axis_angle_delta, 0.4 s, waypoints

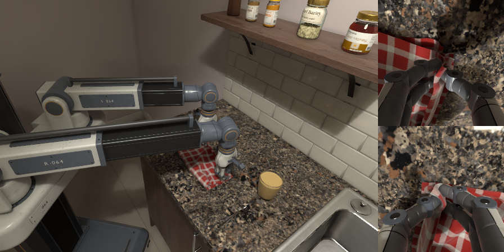R 691 148 27, 9 9 -99, -62 -77 -12, 0, tips 0 -7 146, 12 5 146, -12 4 147. L 588 301 54, 1 0 -100, 69 72 0, 0, tips 0 5 147, 12 -7 148, -12 -6 148. Camera 646 -485 744, -14 78 -61, 98 19 2

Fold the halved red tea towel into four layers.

right position: 0.0 -0.1 0.0; rotation: -0.68 -0.53 -0.51 0.1; thumb: 0.0 3.5 -2.4; index: 0.0 -2.6 -1.6; middle: 0.0 -2.8 -1.7
left position: -0.2 -0.1 -0.6; rotation: -0.18 -0.86 0.48 0.2; thumb: 0.0 -1.5 -0.8; index: 0.0 1.2 -0.5; middle: 0.0 1.2 -0.5
